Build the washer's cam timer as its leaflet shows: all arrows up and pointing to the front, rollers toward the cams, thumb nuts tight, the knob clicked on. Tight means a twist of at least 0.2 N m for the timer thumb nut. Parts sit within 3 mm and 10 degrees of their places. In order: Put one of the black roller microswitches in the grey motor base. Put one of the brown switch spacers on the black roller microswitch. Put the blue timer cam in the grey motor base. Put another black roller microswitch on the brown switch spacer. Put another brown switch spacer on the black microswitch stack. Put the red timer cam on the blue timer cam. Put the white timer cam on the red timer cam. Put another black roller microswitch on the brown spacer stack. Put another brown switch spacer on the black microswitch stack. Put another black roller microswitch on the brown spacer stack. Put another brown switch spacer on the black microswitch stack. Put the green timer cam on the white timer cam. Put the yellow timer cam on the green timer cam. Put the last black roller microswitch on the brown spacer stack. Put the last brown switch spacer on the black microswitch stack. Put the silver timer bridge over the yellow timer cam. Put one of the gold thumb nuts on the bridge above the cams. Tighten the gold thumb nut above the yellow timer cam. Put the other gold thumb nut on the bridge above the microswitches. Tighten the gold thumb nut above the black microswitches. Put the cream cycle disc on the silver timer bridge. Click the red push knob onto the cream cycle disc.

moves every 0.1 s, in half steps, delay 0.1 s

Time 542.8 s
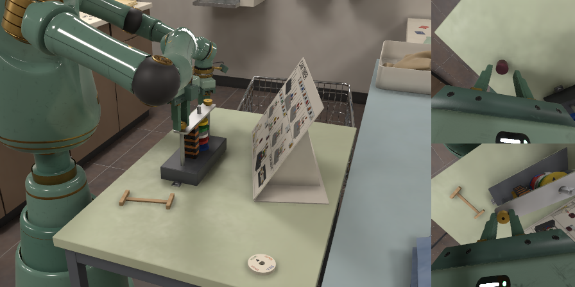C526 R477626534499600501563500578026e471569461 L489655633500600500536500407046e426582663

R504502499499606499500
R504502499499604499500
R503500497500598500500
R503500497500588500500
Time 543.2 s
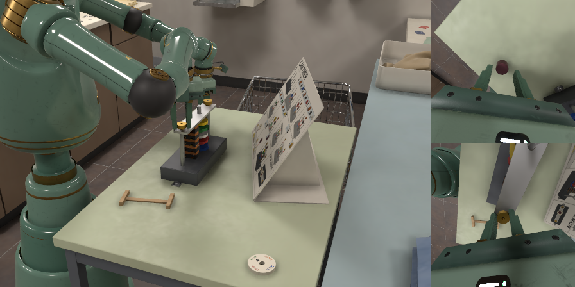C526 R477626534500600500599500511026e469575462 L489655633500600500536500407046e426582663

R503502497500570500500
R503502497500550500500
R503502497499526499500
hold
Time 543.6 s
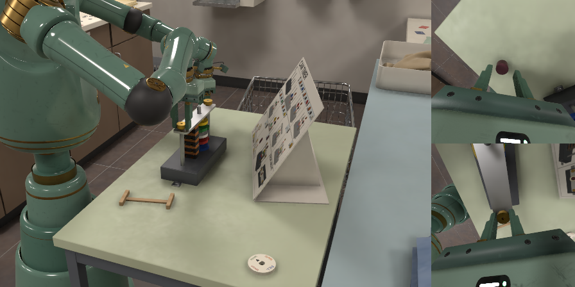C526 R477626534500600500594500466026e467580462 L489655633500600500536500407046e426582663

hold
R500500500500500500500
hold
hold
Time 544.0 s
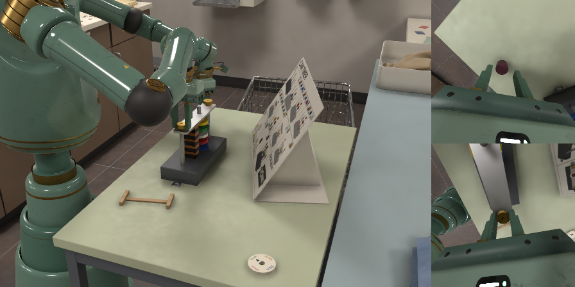C526 R477626534500600500593500464026e467580463 L490655632500600500536500407046e426582663

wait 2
R501500499500498500515
R501500499500500500510
R500500500500500500500
hold
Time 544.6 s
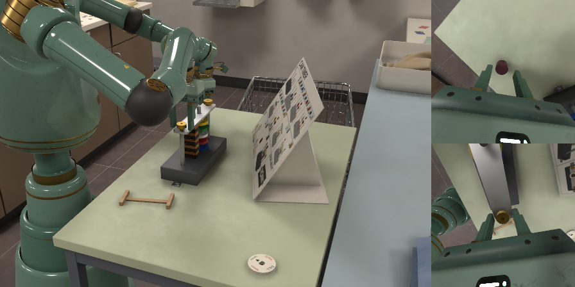C526 R477626534500600500593500464035e467580463 L490655632500600500536500407046e426582663

R499500499500488500500
R499500499500470500500
R500500497500446500500
R501498499501424499500e516464494
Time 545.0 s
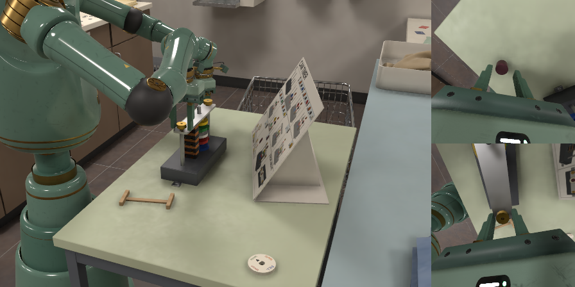C526 R477626534500600500597500474036e467580462 L490655632500600500536500407046e426582663

R500498500501410499500e517456495
R499498501500402500500
R499500501500398500500
R499500499500396500500
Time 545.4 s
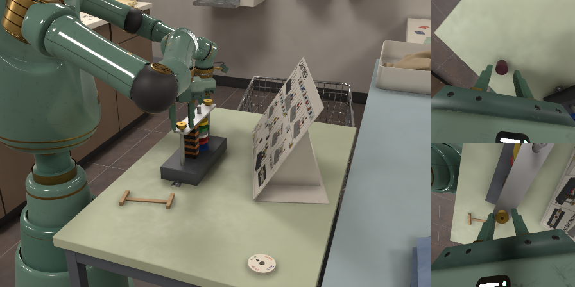C526 R478626534500600501593500538036e471572461 L490655633500600500536500407046e426582663

R499498499500398500500
R499498499500396500500
R499498501500396500500
R499500501500396500500
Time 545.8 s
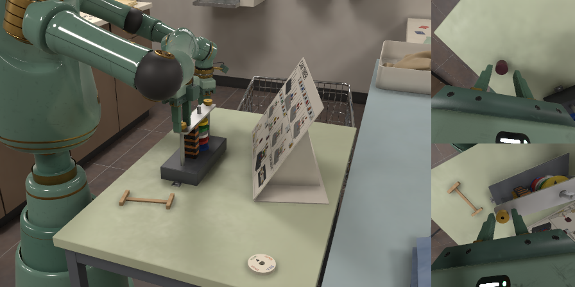C526 R477626534500600500539500592036e473565461 L490655632500600500536500407046e426582663

R500500500500396500500
R500498500500396500500
R497498500500396500500
R497500500500396500500
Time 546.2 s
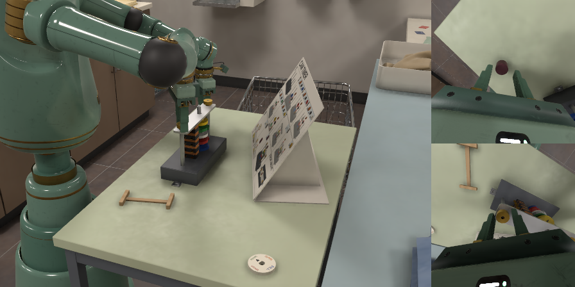C526 R478626534500600500462500593036e475559462 L490655632500600500536500407046e426582663

R500500500501396501500
R500498500501396501500
R500498500500396500500
R500500500500396500500
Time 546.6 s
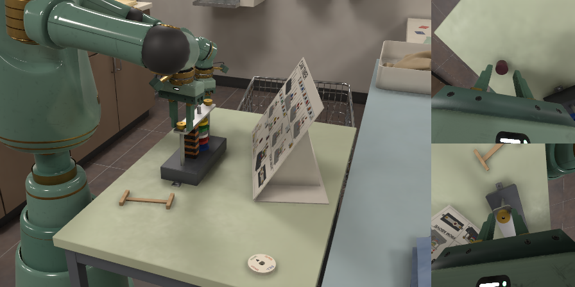C526 R477626534499600500408499539036e476554463 L490655632500600500536500407046e426582663

R499500499500396500500
R499498499500396500500
R499498499500396500500
R499498501500396500500
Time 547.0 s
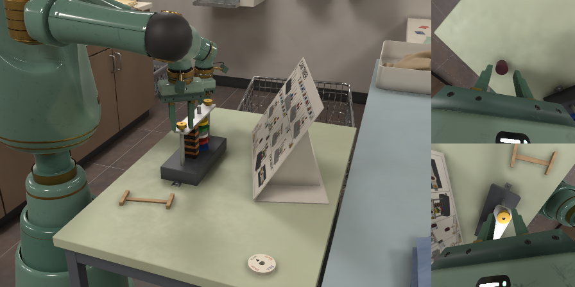C526 R477626534500600499407500463036e477548465 L490655632500600500536500407046e426582663

R499498501500396500500
R500498500500394500500
R499498499500396500500
R499498501500396500500
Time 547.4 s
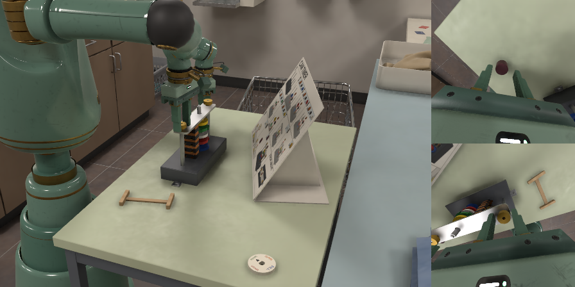C526 R477626534500600500461500408036e478543467 L490655632500600500536500407046e426582663

R499498501500398500500
R500500500500402500500
R499500499499416501500
R499500499499438501500
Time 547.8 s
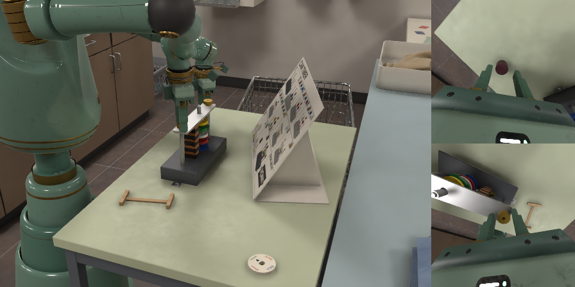C526 R477626534501600500535500406036e479538469 L490655632500600500536500407046e426582663

R500500500500462500500
R499500501500482500500
R497498500
hold
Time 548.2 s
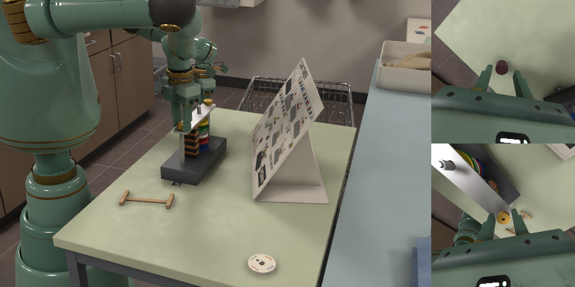C526 R477626534500600500564500423036e479536471 L490655632500600500536500407046e426582663

R500498500500502500465
R500500500
hold
hold
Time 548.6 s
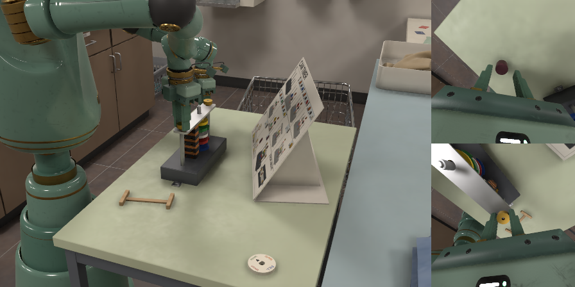C526 R477626534500600500563500423026e479535471 L490655632500600500536500407046e426582663

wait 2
R497500500500510500500
R497500500500528500500
R497502500500552500500
R497502500500576500500
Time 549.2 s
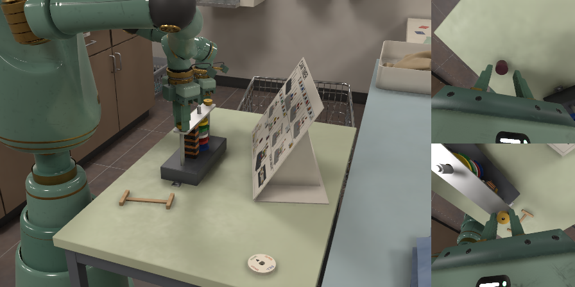C526 R477626534500600500556500417026e479536470 L490655632500600500536500407046e426582663

R497500500500592500500
R499500501500600500500
R499500501500604500500
R497500503500606500500
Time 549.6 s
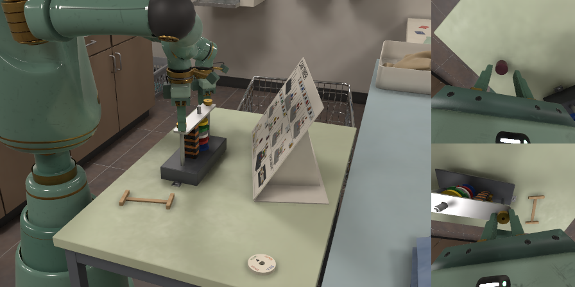C526 R477626534500600500495500400026e478540468 L490655632500600500536500407046e426582663

R497500503500606500500
R497502503500606500500
R497500503500606500500
R497500503500606500500
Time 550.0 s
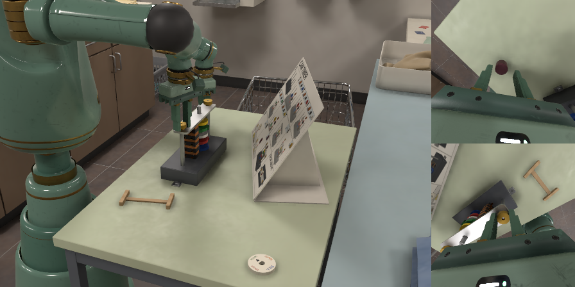C526 R477626533500600499426499433026e478546466 L490655632500600500536500407046e426582663

R498500504500606500500
R498500504500604500500
R498500504501606499500
R498500504501606499500
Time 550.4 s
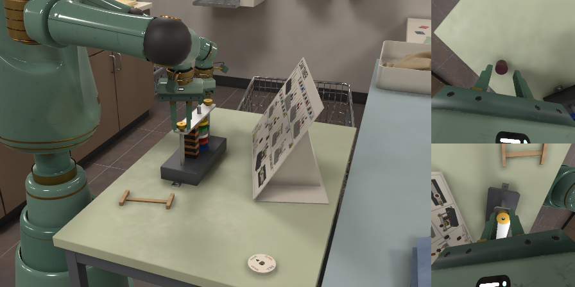C526 R477626533499600499400499504026e477552464 L490655632500600500536500407046e426582663

R500500506501606499500
R501500504501606499500
R501500504501606499500
R501500504500604500500
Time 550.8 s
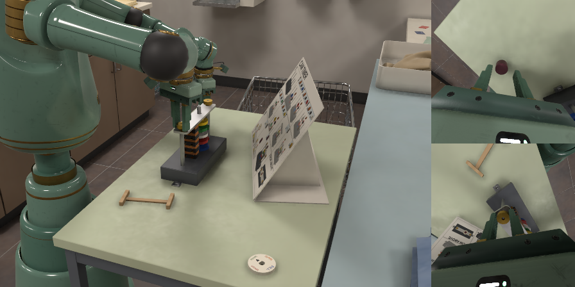C526 R477626533499600500433500574026e475558463 L490655632500600500536500407046e426582663

R501500504500606500500
R503500503501608499500
R503500503500604497500
R503500503499604499500
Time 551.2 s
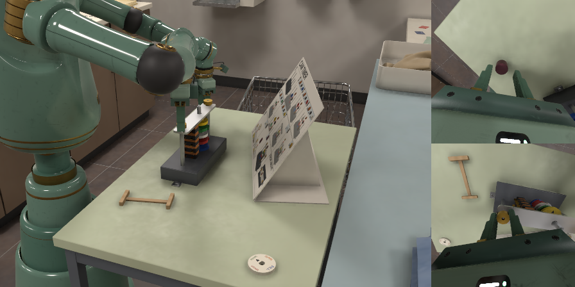C526 R477626534499600500505500600026e473564462 L490655632500600500536500407046e426582663

R501500501500606500500
R501500501501606499500
R501500501500608500500
R501500501500606500500
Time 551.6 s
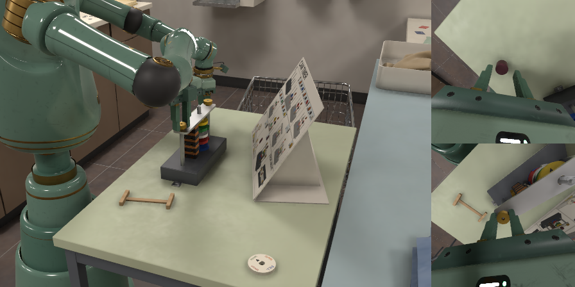C526 R477626534500600500574500567026e471571461 L490655633500600500536500407046e426582663

R501500501500602500500
R500500500500598500500
R500500500500584500500
R500502500500564500500
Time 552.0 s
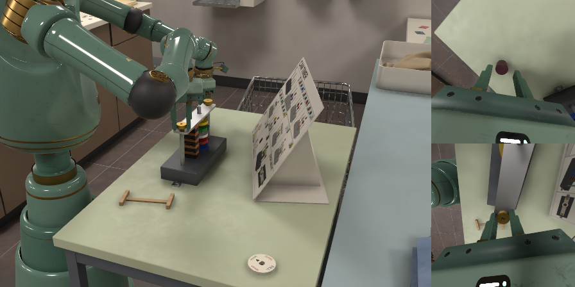C526 R477626534500600500600500497026e469577462 L490655632500600500536500407046e426582663

R500502500500540500500
hold
hold
hold
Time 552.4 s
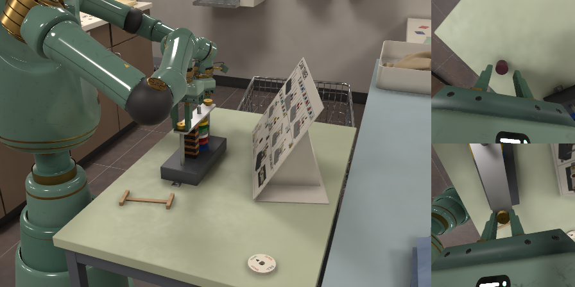C526 R477626534500600500593500464026e467580463 L490655632500600500536500407046e426582663

R500502500500500500515
R500502500500500500510
hold
hold
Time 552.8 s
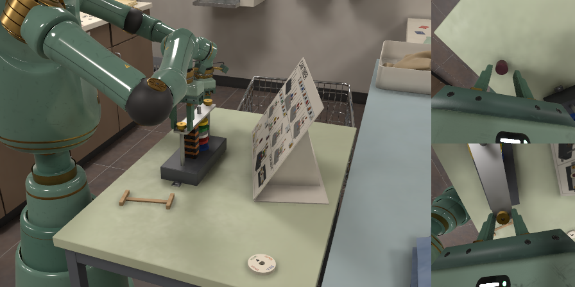C526 R477627534500600500593500464036e467580463 L490655632500600500536500407046e426582663

R497498500500488500500
R497498500501470499500
R500498500501446499500
R500500500500424500500
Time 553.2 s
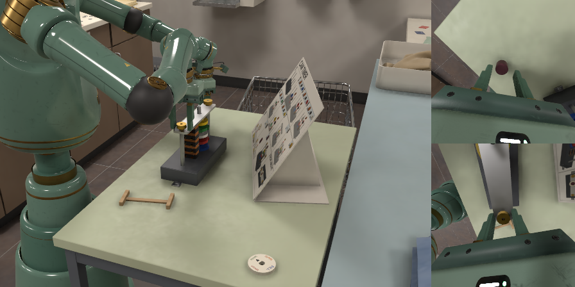C526 R477626534500600501598500479036e468579462 L490655632500600500536500407046e426582663

R500500500500410500500e519458497
R500498500500402500500e519454497
R499498499500396500500e514460498
R497498500500396500500
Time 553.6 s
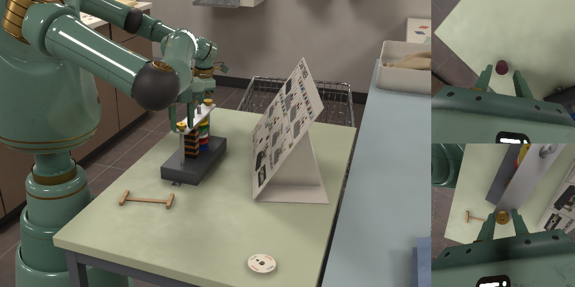C526 R477626534500600501589500546036e471572462 L490655633500600500536500407046e426582664

R499498499500396500500
R500498500500396500500
R500500500500396500500
R500498500500398500500
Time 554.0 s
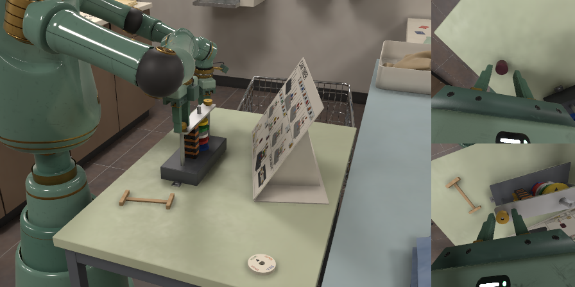C526 R477626534500600500530500596036e473565462 L490655632500600500536500407046e426582663

R500498500500396500500
R500498500500396500500
R497500500500396500500
R497500500500396500500
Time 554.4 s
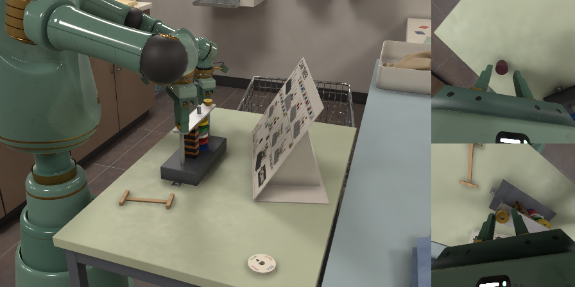C526 R477626534500600500454500589036e475559463 L490655632500600500536500407046e426582663

R499498499501396501500
R500498500501396501500
R500500500500396500500
R500500500500396500500
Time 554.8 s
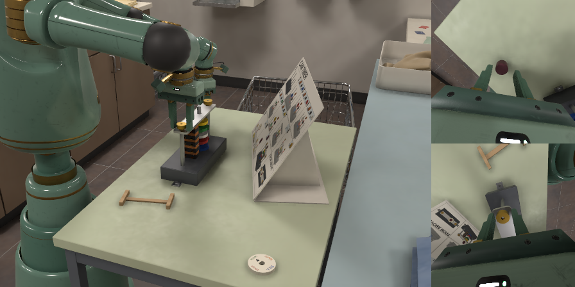C526 R477627534500600500404500530036e476553464 L490655632500600500536500407046e426582663

R500498500500396500500
R500498500500396500500
R497498500500396500500
R497498500500396500500
